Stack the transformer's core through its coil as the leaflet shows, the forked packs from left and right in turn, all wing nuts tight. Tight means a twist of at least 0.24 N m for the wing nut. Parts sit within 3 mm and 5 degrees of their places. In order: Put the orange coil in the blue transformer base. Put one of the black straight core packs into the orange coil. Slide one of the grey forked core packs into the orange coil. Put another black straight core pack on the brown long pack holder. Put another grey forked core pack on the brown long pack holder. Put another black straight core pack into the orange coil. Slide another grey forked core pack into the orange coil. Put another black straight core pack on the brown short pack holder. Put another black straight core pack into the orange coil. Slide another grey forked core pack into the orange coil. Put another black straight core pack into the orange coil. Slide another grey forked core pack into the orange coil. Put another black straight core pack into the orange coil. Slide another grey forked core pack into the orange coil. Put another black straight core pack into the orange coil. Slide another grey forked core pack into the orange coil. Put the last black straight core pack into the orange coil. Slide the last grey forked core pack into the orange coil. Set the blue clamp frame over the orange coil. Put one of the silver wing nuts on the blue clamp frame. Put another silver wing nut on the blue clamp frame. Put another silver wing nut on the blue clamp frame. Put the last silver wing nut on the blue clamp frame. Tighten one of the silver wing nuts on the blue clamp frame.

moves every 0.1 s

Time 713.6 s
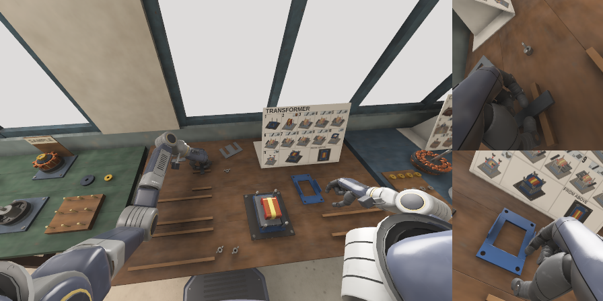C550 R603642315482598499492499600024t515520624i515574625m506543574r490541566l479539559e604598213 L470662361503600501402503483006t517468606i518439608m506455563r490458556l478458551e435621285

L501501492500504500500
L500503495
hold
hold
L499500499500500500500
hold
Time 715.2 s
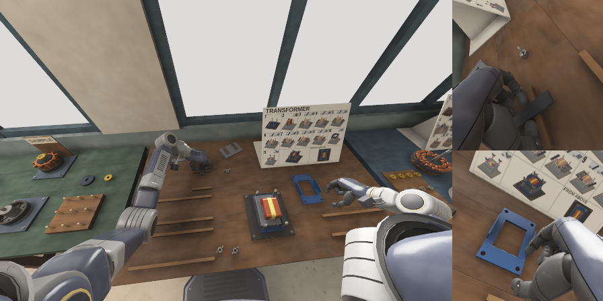C550 R603642315482598499492499600024t515520624i515574625m506543574r490541566l479539559e604598213 L470661360503600502401503485015t517474607i518432608m506456565r490459557l478459552e435621284

Li499497499m500501509r500501505l501502505
Ll501501503
Lm500499504r500500502l500500503
Lm500500502r500500502l500500503
Lm500500502r500500502l500500502
Lr500500502
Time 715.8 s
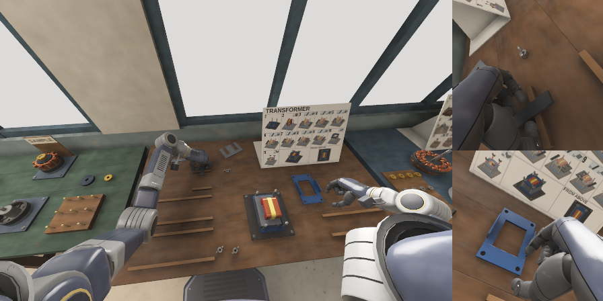C550 R603642315482598499492499600024t515520624i515574625m506543574r490541566l479539559e604598213 L470661360503600502401503485016t517475606i517431607m506457574r490460564l478460558e435621284

Lr500500502l500500501
Lr500500502
L500498499
L502493499r500500501l501501501
L502489499499497499500
L501488498499493499500
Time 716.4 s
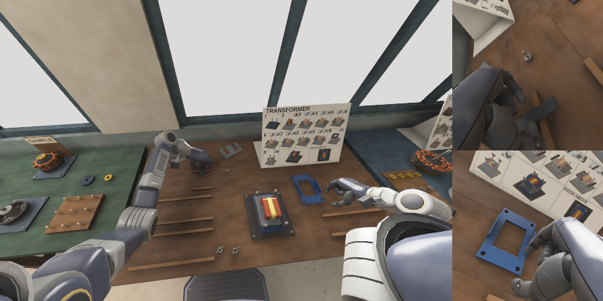C550 R603642315482598499492499600024t515520624i515574625m506543574r490541566l479539559e604598213 L471658360503600501402503482016t517475606i517431607m506457574r490460566l479461560e435621284

L500492497500488500500
L500496497500484500500
L500498497500482500500
L500499497500481500500
L500499497499481500500
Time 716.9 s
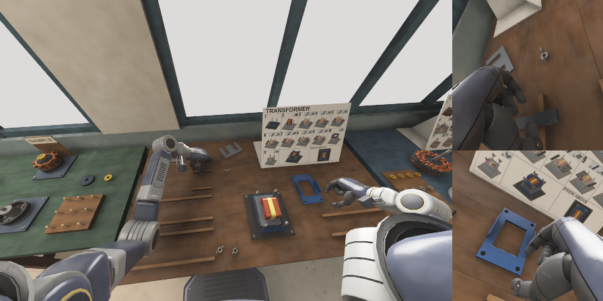C550 R603642315482598499492499600024t515520624i515574625m506543574r490541566l479539559e604598213 L471656359503600501412503452016t517475606i517431607m506457574r490460566l479461560e437627276

L500499496499481500500
L500499496500481500500
L500498497500481500500
L499498497500482501500
L500499497500482501500
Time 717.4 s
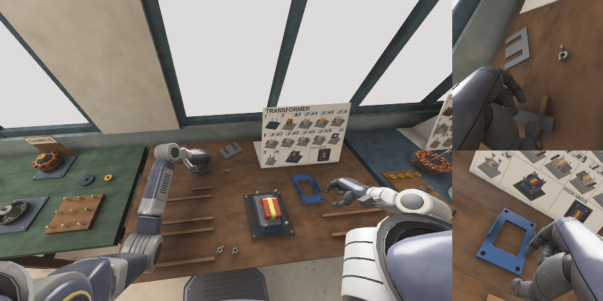C550 R603642315482598499492499600024t515520624i515574625m506543574r490541566l479539559e604598213 L471654357502600501435502424016t517475606i517431607m506457574r490460566l479461560e440631268

L501499497500481500500
L500498497500481500500
L500498497500481500500
L500498497499481500500
L500498497499482500500
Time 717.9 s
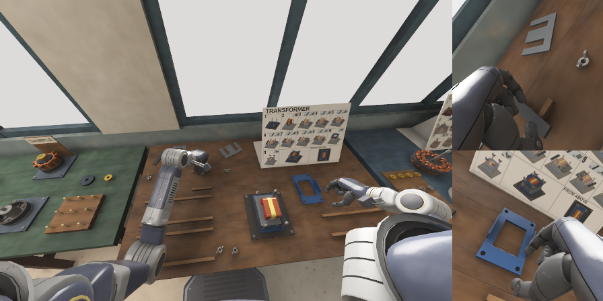C550 R603642315482598499492499600024t515520624i515574625m506543574r490541566l479539559e604598213 L472653356501600501467501406016t517475606i517431607m506457574r490460566l479461560e443633263

L500499497500482500500
L500499497500481500500
L500498497500481500500
L500499497499481500500
L500499497499481501500
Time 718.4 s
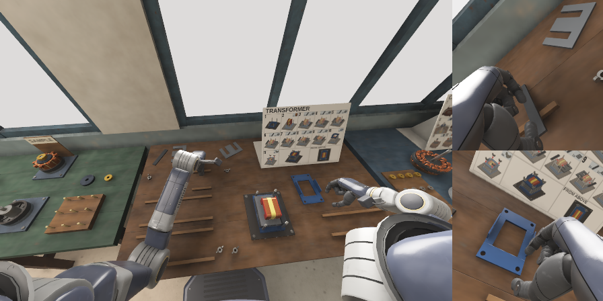C550 R603642315482598499492499600024t515520624i515574625m506543574r490541566l479539559e604598213 L472652355501600501502500400016t517475606i517431607m506457574r490460566l479461560e445633262

L500499497500481501500
L500499497500481500500
L500500498500482500500
L500500498501482501500
L500500498501481501500
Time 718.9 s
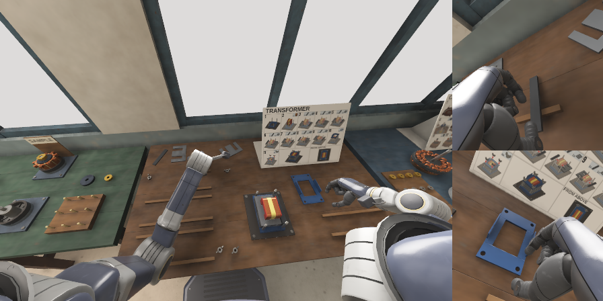C550 R603642315482598499492499600024t515520624i515574625m506543574r490541566l479539559e604598213 L472651354499600502537502407016t517475606i517431607m506457574r490460566l479461560e448632264

L500500498500481500500
L500500498500481500500
L499501498500481501500
L499500498500482501500
L500501498500482500500
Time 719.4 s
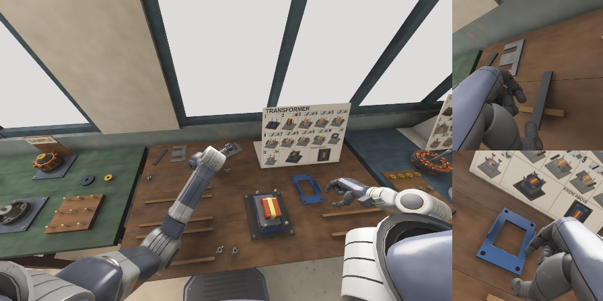C550 R603642315482598499492499600024t515520624i515574625m506543574r490541566l479539559e604598213 L472651354498600501567502426016t517475606i517431607m506457574r490460566l479461560e452630270

L500501498501481500500
L499500498501481501500
L499500497500481501500
L499500497500481500500
L500500498500482500500
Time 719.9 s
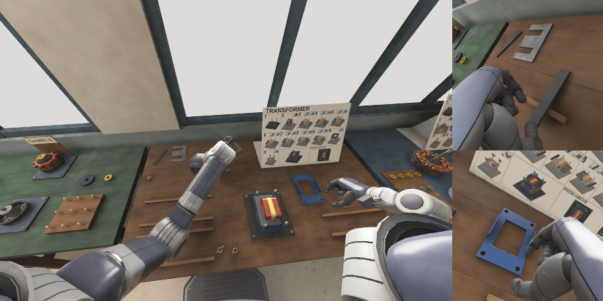C550 R603642315482598499492499600024t515520624i515574625m506543574r490541566l479539559e603598213 L472651353497600501589503455016t517475606i517431607m506457574r490460566l479461560e458626276

L500500498500482501500
L500500498500481501500
L500500498500481500500
L500500497501482500500
L499500497501482500500e515490508
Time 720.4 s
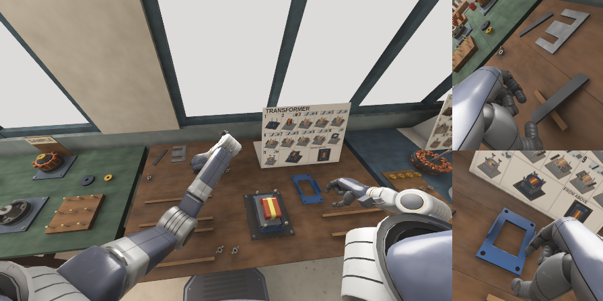C550 R603642315482598499492499600024t515520624i515574625m506543574r490541566l479539559e603598213 L472651352495600501599505489016t517475606i517431607m506457574r490460566l479461560e464621282

L499500498500482500500e523489504
L499500498500484500500e526488502
L500501498500488501500e520490501
L500501498500492501500e513492502
L499501499500496500500e507495501
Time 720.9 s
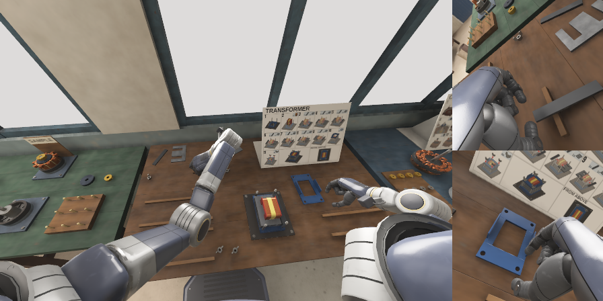C550 R603642315482598499492499600024t515520624i515574625m506543574r490541566l479539559e603598213 L472650351495600500599505513016t517475606i517431607m506457574r490460566l479461560e474616283

hold
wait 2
Lt500502503i499498504
Lt501509512i498488513
Lt501522518i498475517
Lt501530514i500472511
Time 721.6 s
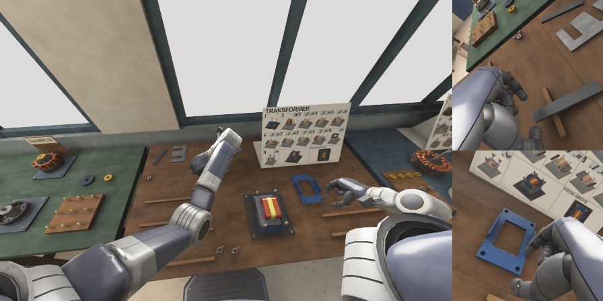C550 R603642315482598499492499600024t515520624i515574625m506543574r490541566l479539559e603598213 L472651351495600500599505513033t518485618i515417621m506457574r490460566l479461560e475616283

Lt498527505i501478503
hold
Lt497507499
Li500499500
hold
hold
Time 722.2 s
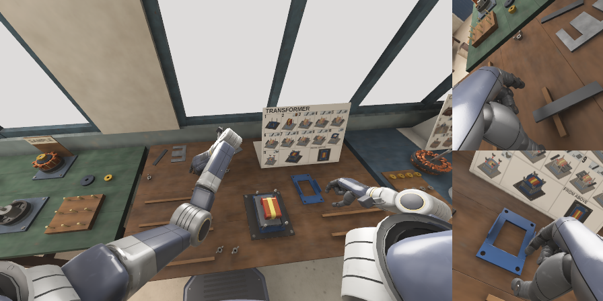C550 R603642315482598499492499600024t515520624i515574625m506543574r490541566l479539559e603598213 L472651351495600500599505513071t515512623i516394624m506457574r490460566l479461560e475616283

L496505499t500494502i499506502
L494510500500501500500t500485501i499511501
L495508500t500485501i500512501
Lt500490500i500511500
Lt500491500i500511500
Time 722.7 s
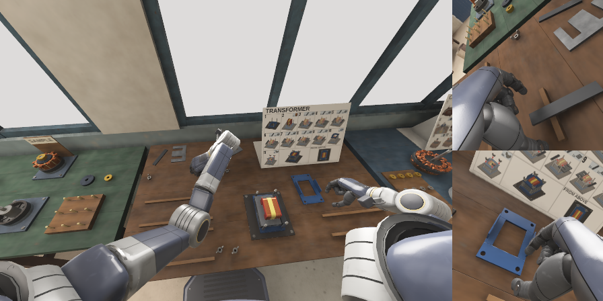C550 R603642315482598499492499600024t515520624i515574625m506543574r490541566l479539559e603598213 L471653352495600499599505512049t515497625i515408625m506457574r490460566l479461560e474617283

Lt500488500i500512500
Lt500489500i500511500
Lt500491500i500512500
Lt500491500i500511500
Lt500491500i500505500
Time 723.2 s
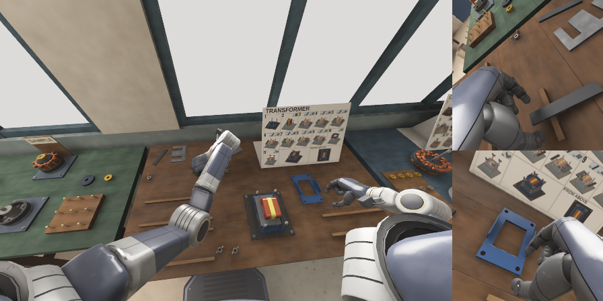C550 R603642315482598499492499600024t515520624i515574625m506543574r490541566l479539559e603598213 L471653352495600500599505512026t515482625i515427626m506457574r490460566l479461560e474617283

Lt500501500i500502500
Lt501497499i501508499m500500499r500500499l500500499
Lt500499500i500501500m499500500r501500500l500500499
Lt500493499i500504499m500500499r500500499
L499501499t500499500i500499500m500500501r500500501l500500501
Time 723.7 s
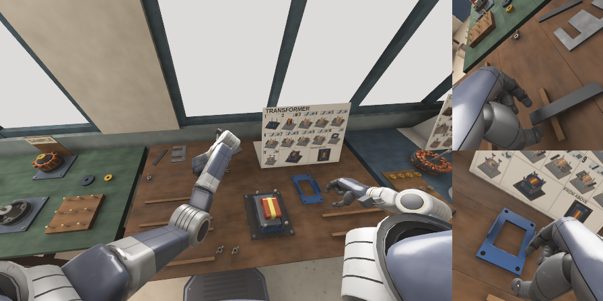C550 R603642315482598499492499600024t515520624i515574625m506543574r490541566l479539559e603598213 L471653352495600500599505512017t515477624i515432625m506457574r490460566l479461559e474617283

L499502500t500499500i500499500l500500501
L499504500
L499505500
L499506499
L499505499
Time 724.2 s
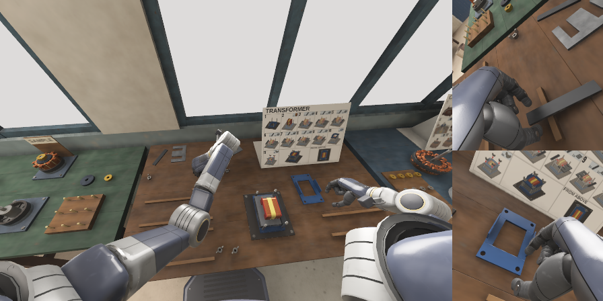C550 R603642315482598499492499600024t515520624i515574625m506543574r490541566l479539559e603598213 L471655352495600500599505512017t515476624i516431625m506457575r490460566l479461560e474617283

L499505499
L499505499
L499505499
hold
L499502499
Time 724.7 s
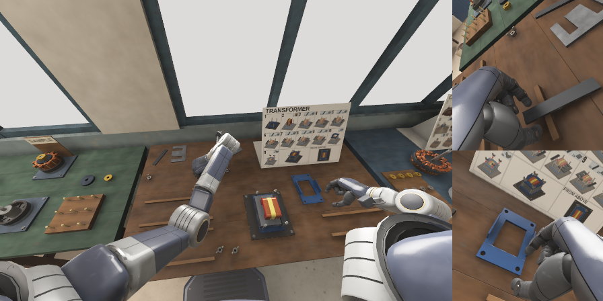C550 R603642315482598499492499600024t515520624i515574625m506543574r490541566l479539559e603598213 L471657352495600500599505512017t515476624i516431625m506457575r490460566l479461560e474617282

hold
hold
hold
L499502498
hold
hold
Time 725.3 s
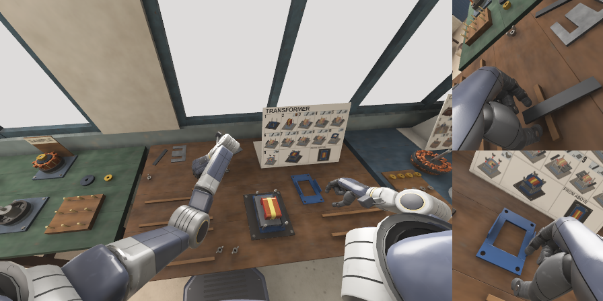C550 R603642315482598499492499600024t515520624i515574625m506543574r490541566l479539559e603598213 L471658352495600500599505512017t515476624i516431625m506457575r490460566l479461560e474617282

L499501499
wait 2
Lt500496500i500503500
Lt500495500i500504500
Lt500495500
Lt500495500i500504500
Lt500496500i500504500
